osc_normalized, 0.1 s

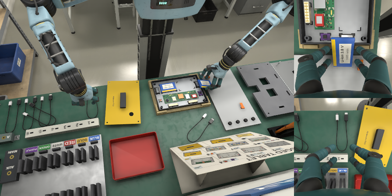R 361 -422 941, -25 -1 -97, -2 100 0, 31, tips 19 -24 131, 19 24 131, -19 24 131, -19 -24 131. L 302 207 845, 1 -32 -95, -100 -1 -1, 61, tips 19 39 131, 19 -39 131, -19 -39 131, -19 39 131. Base. Camera 797 -270 1631, -49 14 -86, 20 98 5

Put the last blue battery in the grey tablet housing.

[0.000, 0.000, 0.000, 0.000, 0.000, 0.000, 0.44, 0.000, 0.000, 0.000, 0.000, 0.000, 0.000, 0.000, 0.000, 0.000, 0.000, 0.000, 0.000, 0.000, 0.000, 0.000, 0.000, 0.000, 0.000, 0.17, 0.000, -0.076, 0.000, 0.000, 0.077, 0.000, 0.000, 0.077, 0.000, 0.000, -0.077, 0.000, 0.000, 0.000, 0.000]
